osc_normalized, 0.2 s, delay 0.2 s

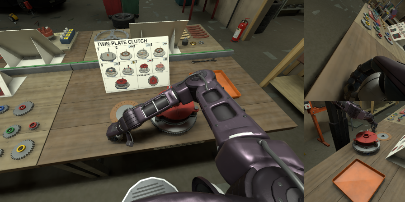R 376 93 874, 0 0 -100, 28 96 0, 10, tips 12 27 104, 20 51 104, 5 49 105, -8 36 47, -18 35 43. Base. Head -13 52. Camera 125 -18 1448, 60 -14 -79, -23 -97 0

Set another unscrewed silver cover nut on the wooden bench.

[0.000, -0.002, -0.006, 0.000, 0.000, 0.000, 1.00, 0.000, 0.000, 0.000, 0.000, 0.000, 0.000, 0.000, 0.000, 0.000, 0.000, 0.000, 0.000, 0.000, 0.000, 0.000, 0.000, 0.000, 0.000, 0.000, 0.000]
